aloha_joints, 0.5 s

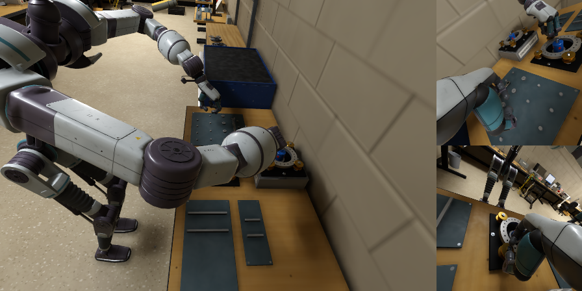R joints 103 28 -101 72 122 -85 -114, 700 -93 851, 0 2 -100, -88 47 1, 6, tips 24 39 133, 26 77 135, 9 54 93. L joints 98 75 -96 123 54 -43 37, 604 294 903, 0 0 -100, -91 42 0, 9, tips 24 -37 133, 27 -79 135, 8 -54 93. Torso joints 482. Base. Camera 548 -707 1554, 9 74 -66, 100 -5 8
[1.710, 1.316, -1.672, 2.154, 0.938, -0.757, 0.641, 0.08, 0.024, -0.037, 0.133, 0.027, -0.079, 0.135, 0.008, -0.054, 0.093, 1.795, 0.491, -1.760, 1.258, 2.132, -1.489, -1.991, 0.05, 0.024, 0.039, 0.133, 0.026, 0.077, 0.135, 0.009, 0.054, 0.093, 0.482, 0.000, 0.000, 0.000]

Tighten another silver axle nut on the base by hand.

[1.708, 1.314, -1.673, 2.153, 0.936, -0.756, 0.643, 0.07, 0.024, -0.037, 0.133, 0.027, -0.079, 0.135, 0.008, -0.054, 0.093, 1.832, 0.358, -1.836, 1.221, 1.951, -1.755, -2.482, 0.04, 0.024, 0.039, 0.133, 0.026, 0.076, 0.135, 0.009, 0.054, 0.093, 0.483, 0.000, 0.000, 0.000]
